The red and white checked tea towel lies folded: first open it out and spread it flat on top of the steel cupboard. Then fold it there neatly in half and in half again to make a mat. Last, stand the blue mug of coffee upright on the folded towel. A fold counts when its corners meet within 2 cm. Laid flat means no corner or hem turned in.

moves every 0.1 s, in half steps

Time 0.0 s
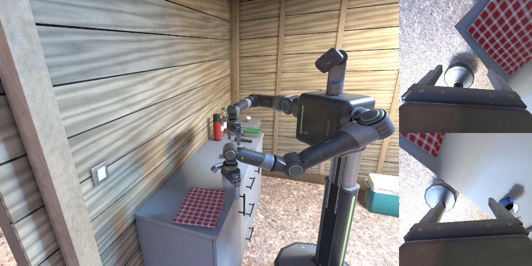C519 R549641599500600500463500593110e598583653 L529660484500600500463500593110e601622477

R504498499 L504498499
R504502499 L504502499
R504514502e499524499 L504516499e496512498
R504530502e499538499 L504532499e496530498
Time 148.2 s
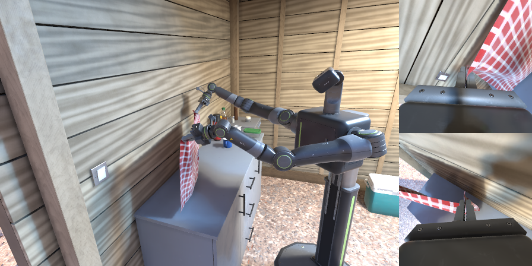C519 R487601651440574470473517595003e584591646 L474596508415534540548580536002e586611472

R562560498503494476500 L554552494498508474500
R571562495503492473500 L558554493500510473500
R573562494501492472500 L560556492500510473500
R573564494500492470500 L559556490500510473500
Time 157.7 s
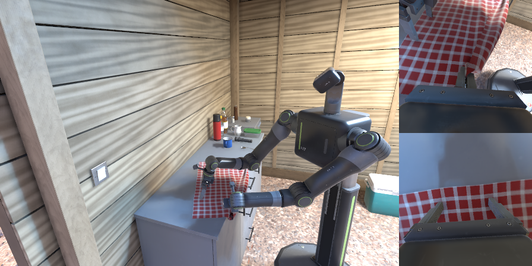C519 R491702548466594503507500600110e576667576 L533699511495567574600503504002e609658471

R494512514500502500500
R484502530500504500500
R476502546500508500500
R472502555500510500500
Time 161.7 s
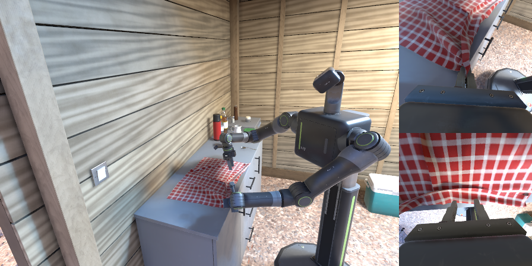C519 R544686593516598493539500592040e595647637 L533699511495567574600502504002e609657471

R545510556496500490500
R562514581491500481500
R572516594487500474500
R576518599486500470500
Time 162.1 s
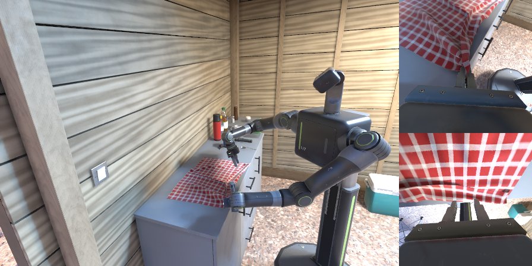C519 R559690612532594486539500592040e605631650 L533699511495567574600503504002e609657471

R574518597486500470500
R566514586489500473500
R557512572493500477500
R547510558494500484500
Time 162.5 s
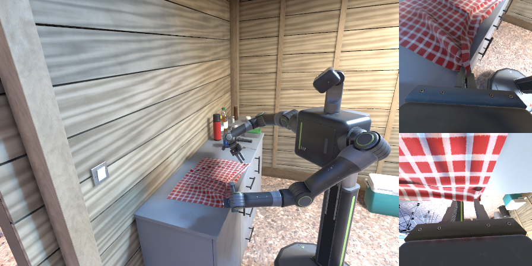C519 R572694630550584478540501592040e612622656 L533699511495567574600502504002e609657470

R536506543496500490500
R521502524
hold
R504498499
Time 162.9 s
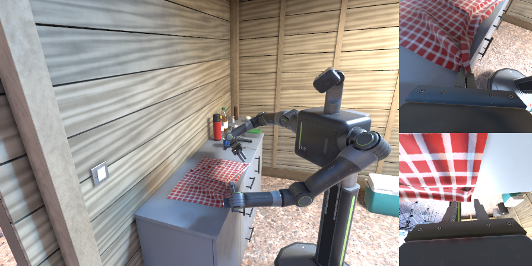C519 R576695635552582477540500592040e614620656 L533699511495567574600503504002e609657470

hold
R503500497500500500500
R500510492
R499522487
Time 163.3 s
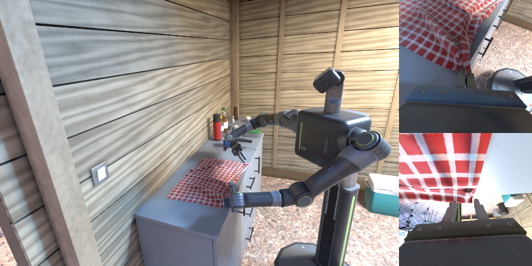C519 R575697634553582477540500592040e614622656 L533699511495567574600503504002e609657470

R501524489
R502522493
R503520497
R504516499
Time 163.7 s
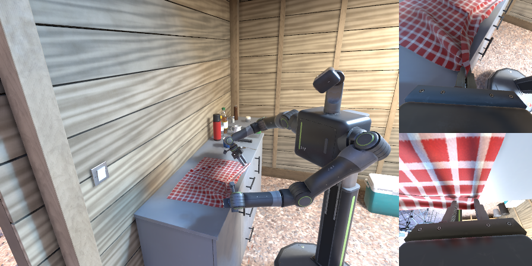C519 R575702633553582477540500592040e615630654 L533699511495567574600502504002e609657470

R503508500
R501500499500500500500
hold
hold
hold
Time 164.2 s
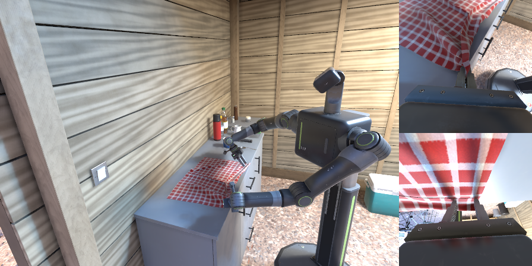C519 R575703633553582477540500592040e614631653 L533699511495567574600503504002e609657470

R503500500500500500490
R503500500500500500490
R501500499501500501490
hold
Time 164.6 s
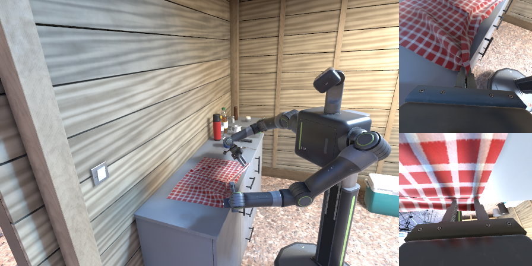C519 R575703633553582478539500592034e614631653 L533699511495567574600503504002e609657470

hold
R504500499499500501490
R504500499499500501490
R504500499500500500490
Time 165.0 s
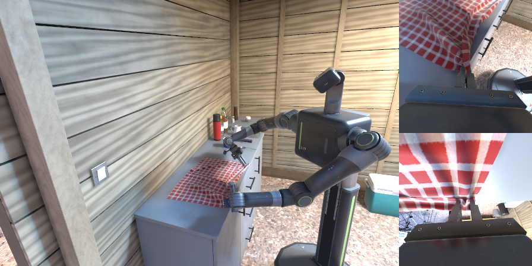C519 R575703633553582477539500592014e614631653 L533699511495567574600503504002e609657470

R504500499500500500490
R503500497500500500494
R503500497500500500494
hold
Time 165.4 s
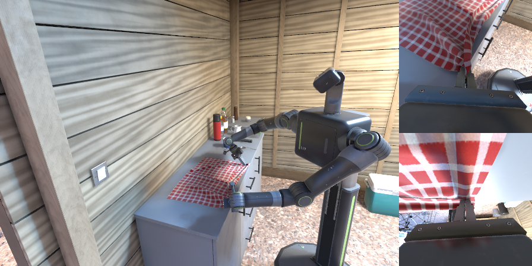C519 R575703633553582477539500592003e614632653 L533699511495567574600502504002e609657470

hold
hold
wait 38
R510482499
R519464497
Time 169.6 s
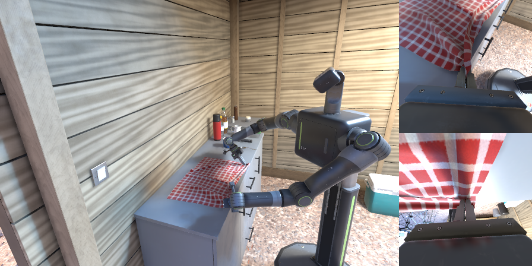C519 R576701633553582477539500592003e615629654 L533699511495567574600502504002e609657470

R530460494
R539466492
R529480493
R510492496
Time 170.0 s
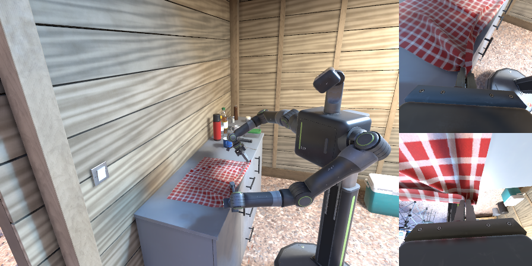C519 R582695632553582478539500592003e616616658 L533699511495567574600503504002e609657470

hold
hold
hold
hold
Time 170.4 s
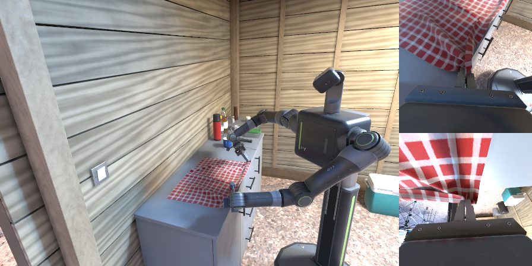C519 R581695631553582477539500592003e616616658 L533699511495567574600502504002e609657470

hold
R507498499 L504498499
R523498498 L509500492
R540500499501500501500 L515502487
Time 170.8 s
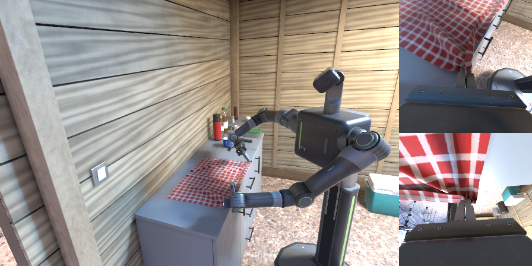C519 R584695631553582477539500592003e617614658 L534699510495568574600502504002e610658470

R551508500504500507500 L519502483
R554518500505500514500 L519502480
R547526504507500520500 L518502481
R538528503510502523500 L516504482
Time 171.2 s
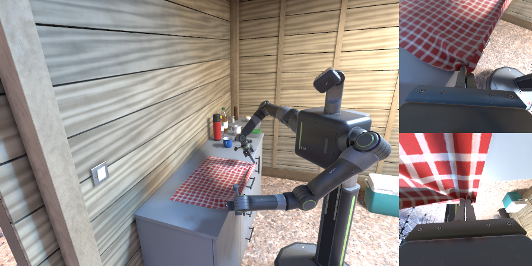C519 R595700632543588482539500592003e620601660 L537700506495567574600503504002e613661469

R528526501509502522500 L514504485
R521520502505500514500 L511500488
R514510504504500507500 L506498492
hold
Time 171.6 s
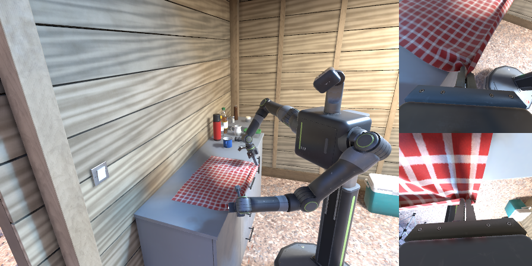C519 R598704632534593484540501592003e622597661 L539701505495568574600503504002e615663469

R503498503 L502498496
hold
hold
R506498503501498499540
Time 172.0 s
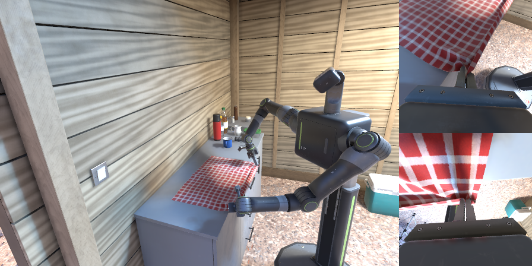C519 R598704632534593484540501592003e622597661 L539701504495568574600503504002e615663469

R506498503501498499540
R503498503501500499540
R503496503501500499540
R503496500500500500528
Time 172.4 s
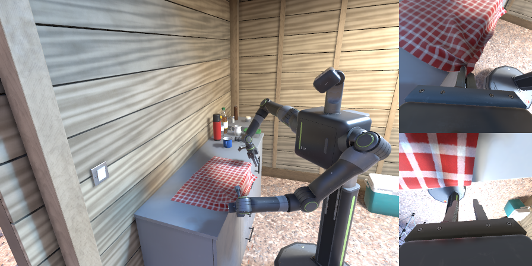C519 R598704632535593485540500592042e622597661 L539701504495567574600503504002e615663468

hold
R501498499
hold
hold
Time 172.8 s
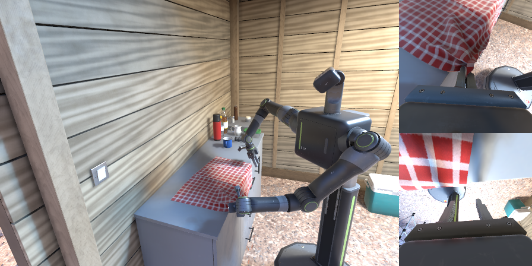C519 R598704632535593485540500592050e622597661 L539701504495567574600502504002e615663468

hold
hold
hold
R500494497501500501500
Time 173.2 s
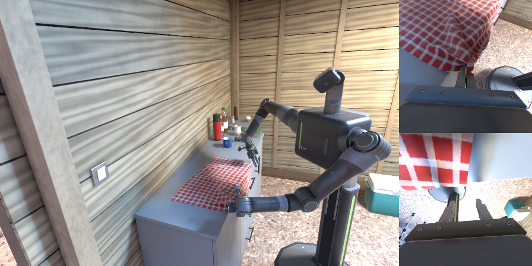C519 R598704632534593485540500592050e622597661 L539701504495567574600502504002e615663468

R488472481510498505500
R472450460519498509500e420426478
R453450442524498511500e454480488
R434460436522496512500
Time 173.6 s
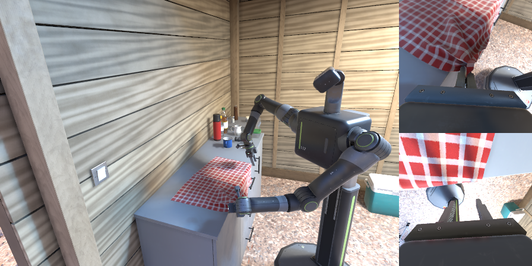C519 R589695622528596499538490592050e611589658 L538701504495567574600502504002e615663468

R412474450522496518500
R395486468520498519500
R385494474517500519500 L504498502
R374500477513498520500
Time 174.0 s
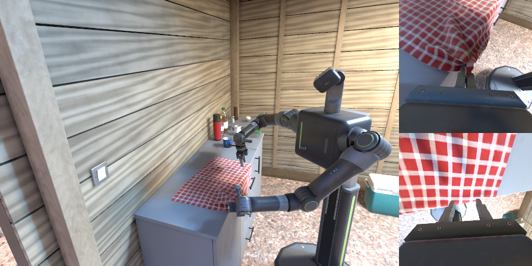C519 R565693616514598513539482590050e614623656 L539701505495568574600503504002e615663469

R369502478509498522500
R371502479505498523500
R373502482502496523500
R372502484499496523500
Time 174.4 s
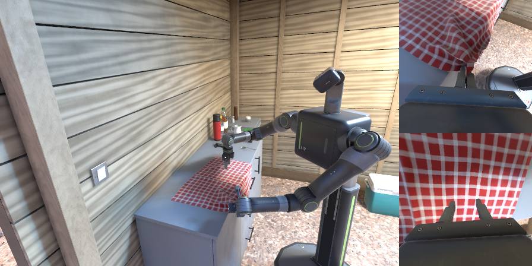C519 R535693611497599516540487591050e602644642 L539701504495567574600503504002e615663468

R372504484499498523500
R373504482497498524500
R383502481495496524500
R399502484496496522500
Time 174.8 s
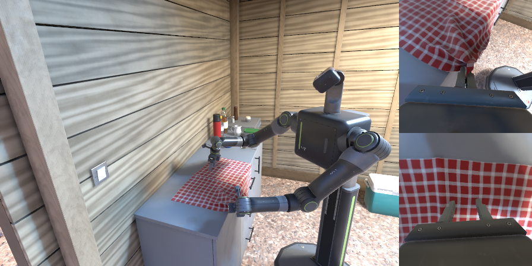C519 R508694608480597513540496591050e588651628 L539701504495567574600502504002e615663469

R419502487498498518500
R437502490498498513500
R459500491
R485500492
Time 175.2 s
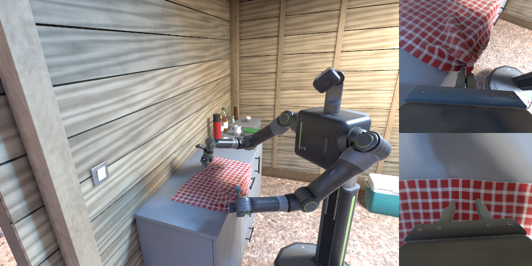C519 R495694607473595512540500592050e581652620 L539701504495567574600502504002e615663469

hold
R504500499
hold
hold
R503498497500500500540
